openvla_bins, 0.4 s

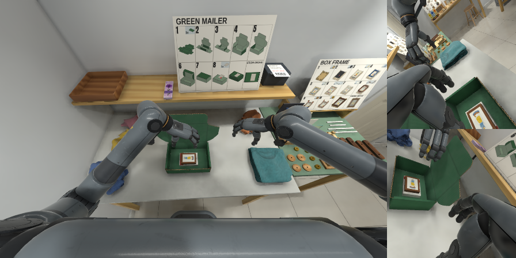R 239 42 607, 0 60 80, -80 -48 36, 75, tips 17 1 124, 28 92 125, 6 92 125, -17 92 121. L -40 69 582, 2 59 81, -100 4 0, 80, tips 17 2 125, 28 -94 125, 6 -95 125, -17 -94 121. Base. Head 0 53. Camera 715, 0 -60 -80

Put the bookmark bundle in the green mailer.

128 128 128 128 128 128 198 128 128 128 128 128 128 128 128 128 128 128 128 115 80 80 129 128 126 210 129 135 128 127 134 128 128 133 128 128 133 128 128 128 128 128 128
